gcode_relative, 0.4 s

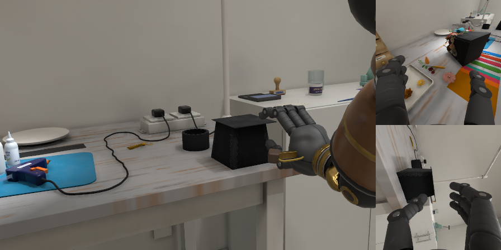R 375 -664 853, 99 0 14, -14 0 99, 46, tips 0 -32 145, 23 31 146, 0 31 147, -23 31 147. L 619 332 879, 62 -73 -28, -78 -61 -13, 126, tips 0 76 145, 23 -74 147, 0 -74 147, -23 -74 147. Camera -237 -224 1038, 90 -37 -22, -39 -92 -5

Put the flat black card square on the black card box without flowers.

T1 G91 G1 X-5.4 Y-2.4 Z-0.2 A0.0 B0.0 C-0.1 S46.0
T2 G91 G1 X1.4 Y-4.9 Z0.0 A0.0 B0.0 C-0.5 S126.1
